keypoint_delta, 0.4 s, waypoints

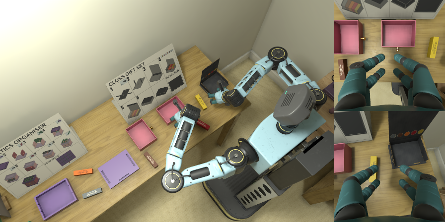R 245 1407 725, -28 82 50, 88 1 48, 43, tips 19 -30 131, 19 29 131, -19 30 131, -19 -30 131. L 40 1351 561, -21 94 27, 81 1 59, 18, tips 19 17 131, 19 -17 131, -19 -17 131, -19 17 131. Base. Camera 1515, -1 91 41, 100 2 0

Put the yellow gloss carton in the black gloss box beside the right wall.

R492500494498501500506499504i500500500m500500500r500499500 L492502494505500504498501498t500501500i500500500m500500500r500500500 B500556500
